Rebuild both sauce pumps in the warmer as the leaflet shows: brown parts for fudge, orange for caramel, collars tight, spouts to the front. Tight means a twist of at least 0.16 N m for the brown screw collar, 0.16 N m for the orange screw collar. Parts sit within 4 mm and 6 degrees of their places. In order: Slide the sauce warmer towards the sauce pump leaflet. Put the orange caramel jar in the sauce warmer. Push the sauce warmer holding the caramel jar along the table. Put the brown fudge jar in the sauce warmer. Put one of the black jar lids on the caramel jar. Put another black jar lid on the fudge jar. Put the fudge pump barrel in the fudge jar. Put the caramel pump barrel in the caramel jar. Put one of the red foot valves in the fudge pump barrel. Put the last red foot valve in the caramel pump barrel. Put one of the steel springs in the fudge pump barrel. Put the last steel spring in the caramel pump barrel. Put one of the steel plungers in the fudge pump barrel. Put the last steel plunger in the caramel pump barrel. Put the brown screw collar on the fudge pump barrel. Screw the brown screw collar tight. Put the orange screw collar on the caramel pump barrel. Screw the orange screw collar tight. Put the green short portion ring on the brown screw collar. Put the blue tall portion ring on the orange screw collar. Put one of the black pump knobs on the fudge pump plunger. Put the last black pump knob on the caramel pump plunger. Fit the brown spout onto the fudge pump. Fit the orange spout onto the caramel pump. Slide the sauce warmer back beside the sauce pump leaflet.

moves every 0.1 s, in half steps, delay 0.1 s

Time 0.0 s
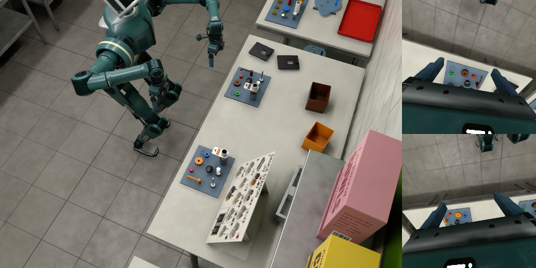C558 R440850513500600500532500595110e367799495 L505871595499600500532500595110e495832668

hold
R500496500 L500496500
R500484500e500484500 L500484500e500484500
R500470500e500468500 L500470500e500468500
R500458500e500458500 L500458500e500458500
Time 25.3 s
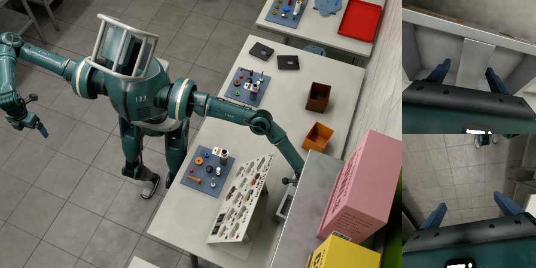C558 R317820450500600500596499472110e297770522 L604907411512599494547500588082e547811454

hold
L500500500
hold
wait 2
L500500500500500500460
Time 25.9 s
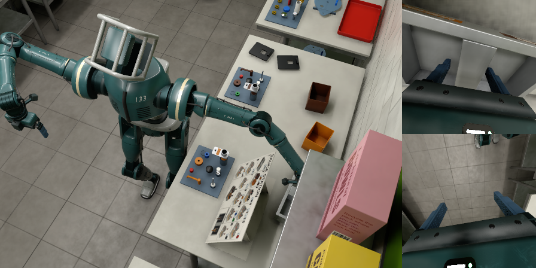C558 R317820450500600500596500472110e297770522 L604908411513599493547500588082e547811454

L500500500500500500460
L500500500500500500460
L500500500500500500460
L500500500500500500460
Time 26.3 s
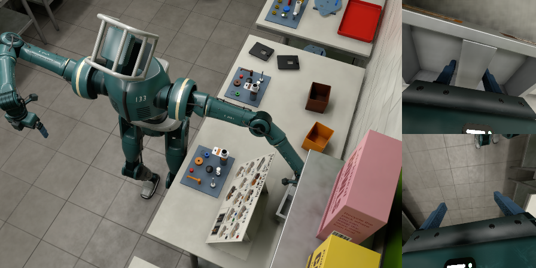C558 R317820450500600500596500472110e297770522 L604908411513599493547500588054e547811454

L500500500500500500460
L500500500500500500490
L500500500500500500490
L500500500500500500490
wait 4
L500498500
L500492500
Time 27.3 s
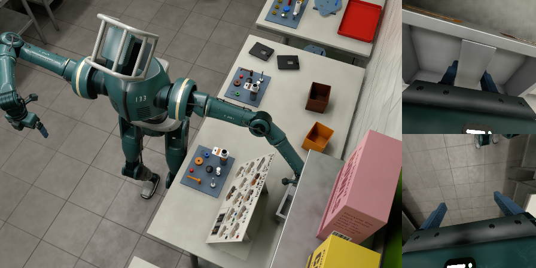C558 R317820450500600500596500472110e297770522 L604908412513599493547500588047e547811454

L500488500
L500482500
L500478500
L500472500
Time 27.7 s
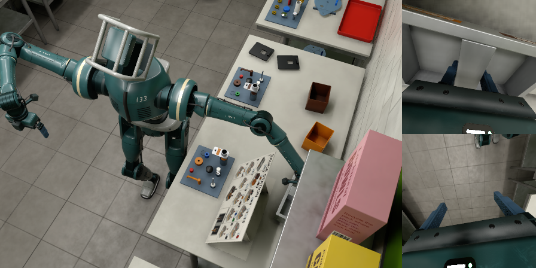C558 R318820450500600500596500472110e297770522 L604908412513599493547500588047e548810455

L500466500
L500462500
L499494502
hold
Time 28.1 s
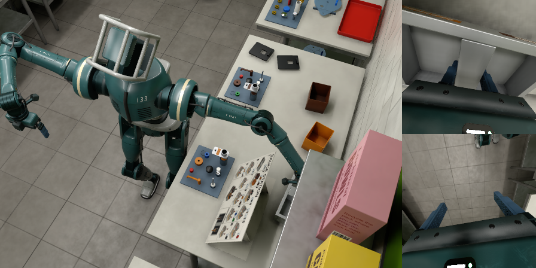C558 R317820450500600500596500472110e297770522 L604908412512599494547500588047e548811454

L502494501499500497500
hold
hold
hold
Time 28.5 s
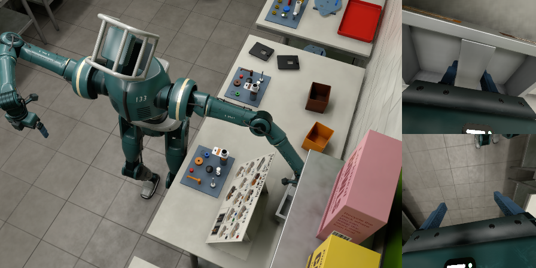C558 R317820450500600500596500472110e297770522 L604908412512599494547500588047e548811454

L504494502
L505492503
L506492505
L508492511
L510492516
L511492519
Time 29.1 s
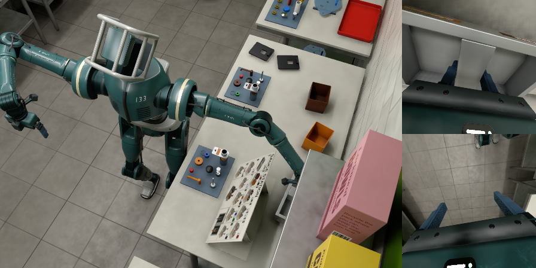C558 R317820450500600500596500472110e297770522 L604908412512599493547500588047e547811454

L512492524
L513492527
L515492532
L516492535
